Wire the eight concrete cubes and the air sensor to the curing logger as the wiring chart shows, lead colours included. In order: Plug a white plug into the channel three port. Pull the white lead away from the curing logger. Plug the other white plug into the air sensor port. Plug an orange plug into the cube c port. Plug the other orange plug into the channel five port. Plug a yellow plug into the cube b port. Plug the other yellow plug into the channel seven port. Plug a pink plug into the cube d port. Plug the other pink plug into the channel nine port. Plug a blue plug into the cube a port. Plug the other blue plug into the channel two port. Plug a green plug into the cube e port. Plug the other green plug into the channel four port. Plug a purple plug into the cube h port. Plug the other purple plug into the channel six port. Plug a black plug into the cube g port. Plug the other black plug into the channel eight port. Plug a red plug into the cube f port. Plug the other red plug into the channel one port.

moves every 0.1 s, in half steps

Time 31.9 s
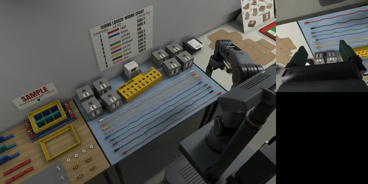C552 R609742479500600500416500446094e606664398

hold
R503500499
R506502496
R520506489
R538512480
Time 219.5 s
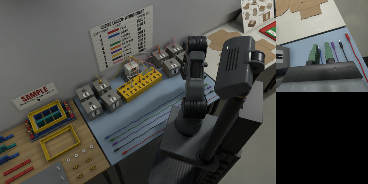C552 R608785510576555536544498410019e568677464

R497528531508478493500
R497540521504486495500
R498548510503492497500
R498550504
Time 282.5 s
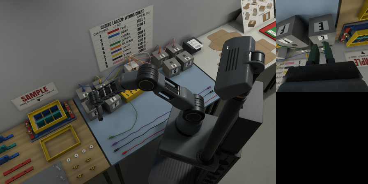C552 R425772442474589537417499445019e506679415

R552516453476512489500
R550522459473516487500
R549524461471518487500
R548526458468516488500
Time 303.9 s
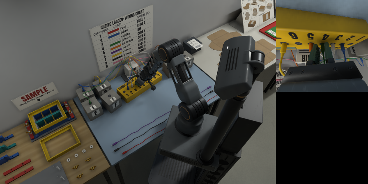C552 R491789503458587527449502414018e535673452

R525458483
R536452475498500499500
R542452466497502501500
R536456459494504504500
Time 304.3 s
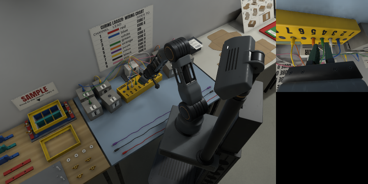C552 R498779498458587527448501414018e542665444

R521464455490508508500
R497476450483512512500
R477486450480516515500
R462492448475516515500
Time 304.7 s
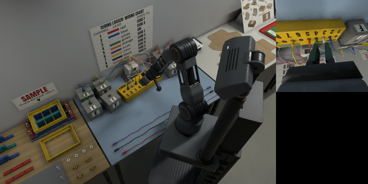C552 R498774487453585521442488420018e546660436

R456494447475518517500
R454496446473518516500
R456496447473518516500
R458496448471518515500
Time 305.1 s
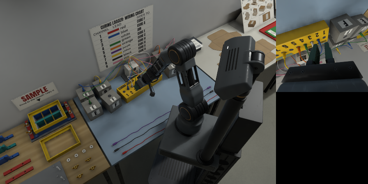C552 R489773476445583512434466433018e544660433

R460496449470518513500
R462498448470518513500
R462498448470518513500
R463496446469516510500
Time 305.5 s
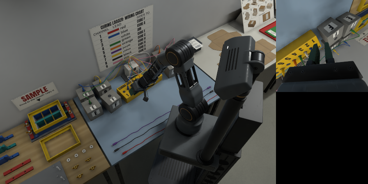C552 R480772465438579503430447451018e541660432

R465496447470516508500
R469500448468516507500
R471502449468516507500
R472500450468516507500
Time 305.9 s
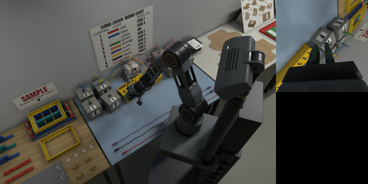C552 R473772454434575493429435474018e538661430

R473500448467516505500
R475500449468516503500
R474502451468516503500
R477502450466514502500
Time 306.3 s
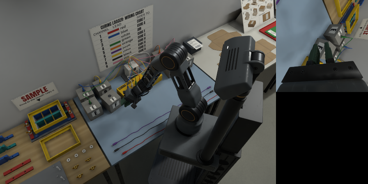C552 R467772443430570484429429499018e534662428

R478504448467514500500
R478504448467514500500
R479506449468514498504
R481506450466516498500
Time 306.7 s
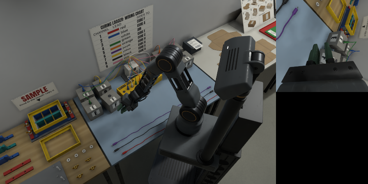C552 R463773433428565475430432523018e530663427

R483508450466516498500
R485510451467514496500
R484510453468514494497
R484510453468514494500
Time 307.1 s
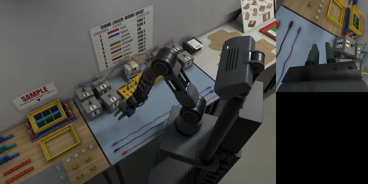C552 R459775422427560468432443547022e524666425

R487512452466514493500
R489514453467514491500
R490514454468514492500
R491516452469514490500
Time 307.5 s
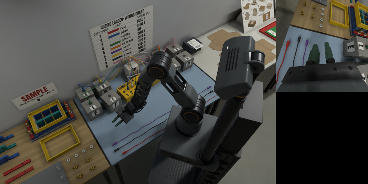C552 R456778412426556462436460565019e518669423

R492518455467512489500
R494518455467512489500
R494520455468514488500
R495524458471514487500
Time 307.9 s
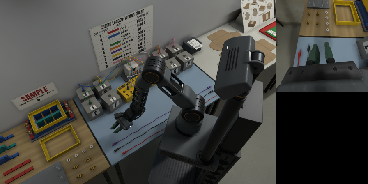C552 R455781402427552456441482578019e512673419

R498530462475512488500
R500538471481508493500
R498546479486506496500
R498552490493504497500
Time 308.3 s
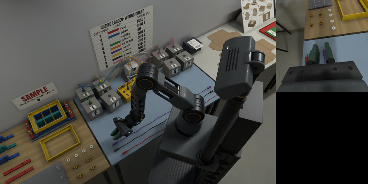C552 R454789396427550454446498584019e504681417

R500554496
R500546500498500499500
R500534500
R501520503
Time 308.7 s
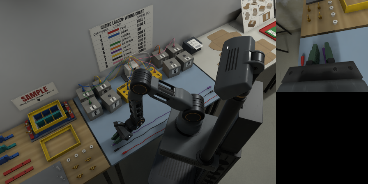C552 R454799395427550453446500584019e498690418

R502510501
hold
hold
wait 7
R500502500
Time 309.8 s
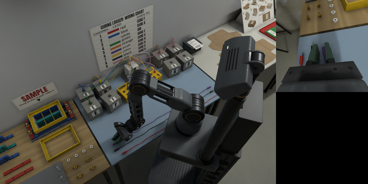C552 R454800395427550453446500584019e497691418

R499504502
R497510501
R497514501
R500518500
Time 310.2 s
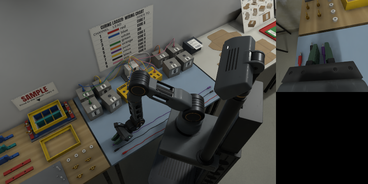C552 R454802396427550453446500584019e496693418

R502516501
R499514502
R499510502
R500506500
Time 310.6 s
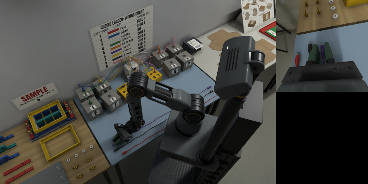C552 R454805396427550453446500584019e495696419

hold
hold
R500500500500502500481
hold
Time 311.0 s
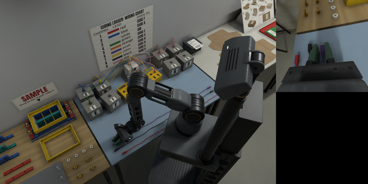C552 R454805396427550454447500585019e495696418

R500500500500500500500
hold
hold
hold
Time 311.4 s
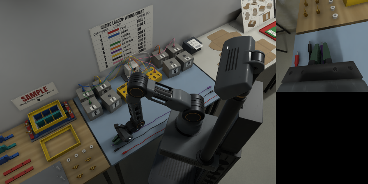C552 R454805396427550454447500585010e494696418

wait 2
R500498500
R500494500
R500482500
R500470500
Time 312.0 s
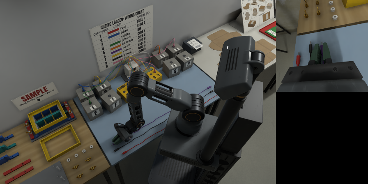C552 R454803396427550454447500585010e495694418

R498452504
R498440508500498500500
R494428517499496502500
R495422526498494504500
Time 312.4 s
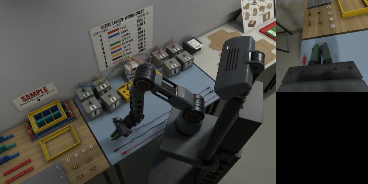C552 R453790398427549452445500584010e503683419

R494420537502492505500
R500420544506488507500
R505422551512486508500
R512426556516484508500
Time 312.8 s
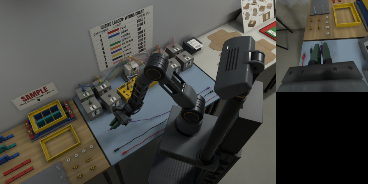C552 R454773408429549449438492578010e516671423

R518434557522482506500
R522444557526482505500
R528452555528482506500
R530460554531482505500
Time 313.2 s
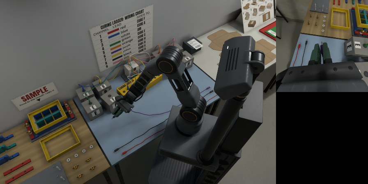C552 R459761420433555450430476567010e530662424

R533466553531482503500
R534472551531484503500
R535476549531484503500
R536478547532484502500
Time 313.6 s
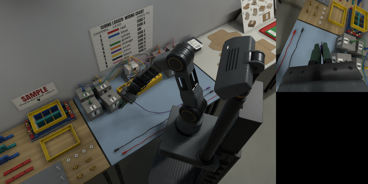C552 R467755431438565456423460550010e541658423

R536480547533486500500
R536482547531486499500
R536484547531486499500
R536484547533484500500
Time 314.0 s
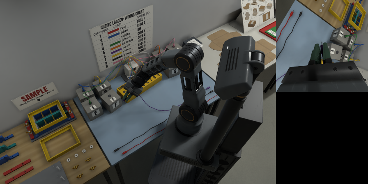C552 R474752441442574467419451532010e549655419

R538484546534484498500
R538484546532486497500
R540484547532486497500
R540484547533486495500
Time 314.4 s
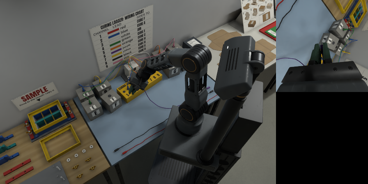C552 R483748451446582479416447510010e556654415

R540482547532486493500
R540482547532486493500
R542482548532486493500
R544482544532486493500
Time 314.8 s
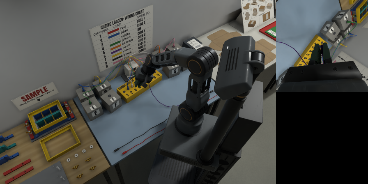C552 R492744461452587494413451490010e561653410

R542480543533486491500
R543480542531486490500
R543478542531486490500
R544478542532488488500
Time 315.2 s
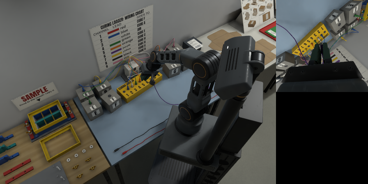C552 R501739470458590510412462471010e565653405

R544476542531488486500
R543474540529486485500
R544474538529486485500
R547474537529488485500
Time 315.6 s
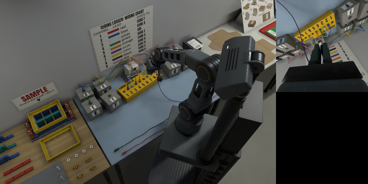C552 R511734478466590526413479456010e568653400

R549474538529488485500
R548476540527488484500
R553482542522492486500
R558488546516494490500
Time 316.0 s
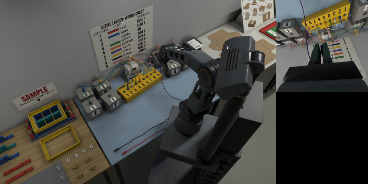C552 R522729486472588540415497448010e569654395

R564496553510498493500
R569502560506500496500
R572508564503502499500
R576508565
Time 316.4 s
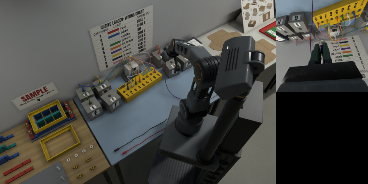C552 R537730499474587543415500447010e565653400

R578510564500504500500
R578510564
R577512566
R575514567500502500500
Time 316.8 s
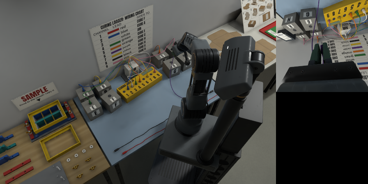C552 R554732512475587543414500449010e564653412

R569518569500504500500
R562524570
R557530572
R553532577
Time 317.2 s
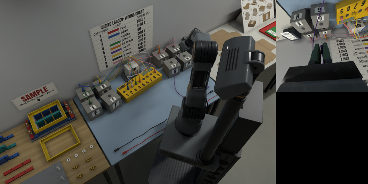C552 R567737527475587543413500450010e567656428

R550534578
R549536580
R547538579
R544542577
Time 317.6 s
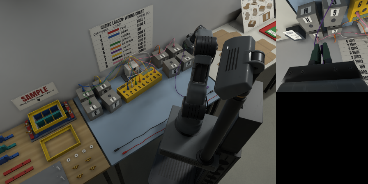C552 R578744543475587543413500450010e572663445

R536550571
R525560566
R513570559
R503576550
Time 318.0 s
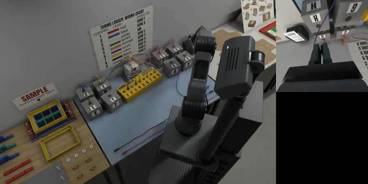C552 R583756556475587543413500450010e577674459

R498576539
R493572530
R493560519
R495548511
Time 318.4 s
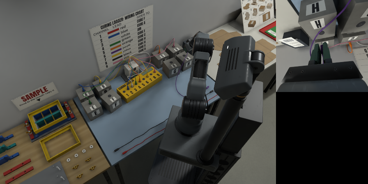C552 R583770562475587543413500450010e578684468

R497534505
R499524502
R498514499
R498506499
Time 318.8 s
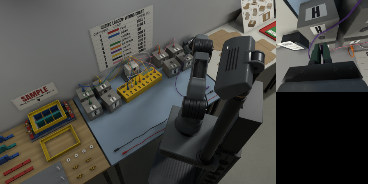C552 R583775562475587543413500450010e578687470

hold
hold
R500500500
hold
